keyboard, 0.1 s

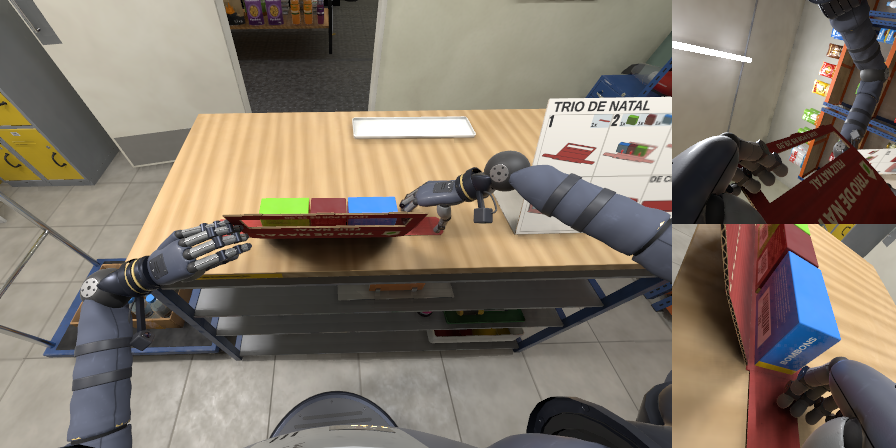R 210 540 418, 0 100 1, -91 0 41, 60, tips 15 9 124, 21 84 125, 4 84 125, -13 85 122, -27 86 109. L -178 427 267, 79 30 53, -49 83 26, 77, tips 15 -1 124, 21 -93 125, 4 -93 125, -13 -93 122, -27 -93 108. Base. Head -5 52. Camera 1457, 0 79 61, 100 0 0

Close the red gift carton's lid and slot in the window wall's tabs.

L> r5 w14 i6 x2 middle 0 1 0 ring 0 2 0
